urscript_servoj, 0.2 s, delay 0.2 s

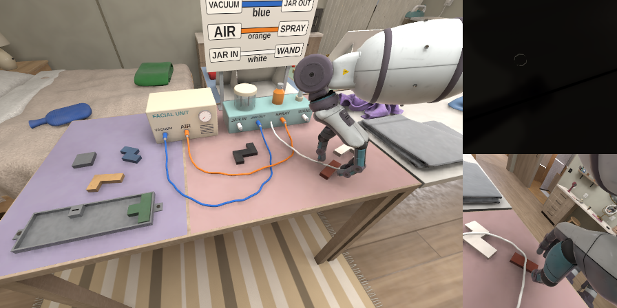R joints 154 65 -125 117 -69 112 24, 525 -407 860, -2 -1 -100, -91 -42 3, 42, tips 21 27 153, 30 89 155, 6 89 154. L joints 102 57 -36 63 102 -108 -77, 760 560 932, 0 -2 -100, -8 100 -2, 66, tips 21 -15 153, 30 -101 155, 5 -102 155. Torso joints 281. Camera 257 -24 1235, 70 -21 -69, -29 -96 0
servoj([2.6838, 1.1339, -2.1765, 2.0470, -1.2027, 1.9576, 0.4243]) # right
rq_move(165) # right
set_thumb([0.021, 0.027, 0.153]) # right
set_index([0.030, 0.089, 0.155]) # right
set_middle([0.006, 0.089, 0.154]) # right
servoj([1.7773, 1.0021, -0.6264, 1.0928, 1.7849, -1.8886, -1.3469]) # left
rq_move(113) # left
set_thumb([0.021, -0.015, 0.153]) # left
set_index([0.030, -0.101, 0.155]) # left
set_middle([0.005, -0.102, 0.155]) # left
set_torso([0.281])

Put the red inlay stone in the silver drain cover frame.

servoj([2.6723, 1.1353, -2.1785, 2.0467, -1.2140, 1.9487, 0.4214]) # right
set_index([0.030, 0.090, 0.155]) # right
set_middle([0.006, 0.089, 0.155]) # right
